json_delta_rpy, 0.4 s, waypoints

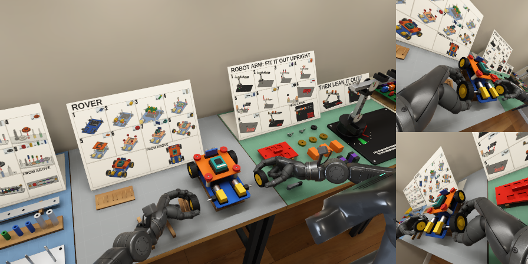R 497 -132 64, -3 94 -33, 100 0 -8, 48, tips 16 14 124, 24 77 126, 6 77 125, -10 43 56, -22 42 51. L 487 123 66, -3 -94 -34, -100 0 8, 48, tips 15 -14 124, 24 -77 125, 6 -77 125, -10 -43 56, -22 -42 51. Base. Camera 25 292 758, 71 -29 -64, -37 -93 0

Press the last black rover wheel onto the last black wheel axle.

{"right": {"position": {"x": -8.4, "y": 15.1, "z": -5.3}, "rotation": {"roll": 1.5, "pitch": 0.4, "yaw": -0.1}, "grip": 0.35, "thumb": {"thumb_x": 1.4, "thumb_y": 24.0, "thumb_z": -4.3}, "index": {"index_x": -1.5, "index_y": -14.5, "index_z": -2.4}, "middle": {"middle_x": -0.2, "middle_y": -10.6, "middle_z": -2.9}, "ring": {"ring_x": -0.1, "ring_y": 0.3, "ring_z": -0.1}, "little": {"little_x": 0.4, "little_y": 0.0, "little_z": -0.1}}, "left": {"position": {"x": -1.0, "y": -20.4, "z": -3.9}, "rotation": {"roll": -1.4, "pitch": 0.4, "yaw": 0.4}, "grip": 0.35, "thumb": {"thumb_x": 1.4, "thumb_y": -22.5, "thumb_z": -4.3}, "index": {"index_x": -1.2, "index_y": 12.3, "index_z": -1.8}, "middle": {"middle_x": -0.1, "middle_y": 13.2, "middle_z": -3.3}, "ring": {"ring_x": -0.1, "ring_y": -0.2, "ring_z": -0.1}, "little": {"little_x": 0.4, "little_y": 0.0, "little_z": -0.1}}, "base": {"forward": 0.1, "left": 0.0, "turn_left": 0.0}}
